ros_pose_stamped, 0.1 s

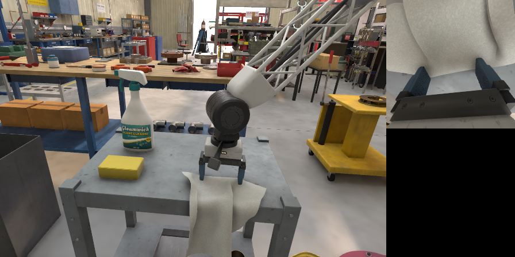R 487 767 14, 0 0 -100, 75 66 0, 94. Camera 129 1180 385, 70 -60 -39, -64 -77 3
pose: {position: {x: 0.4868, y: 0.7674, z: 0.0138}, orientation: {x: -0.410, y: -0.912, z: 0.000, w: 0.002}}
gripper: {position: 0.0939}

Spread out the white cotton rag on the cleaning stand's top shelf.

pose: {position: {x: 0.5266, y: 0.7313, z: 0.0118}, orientation: {x: -0.411, y: -0.912, z: 0.000, w: 0.000}}
gripper: {position: 0.0940}
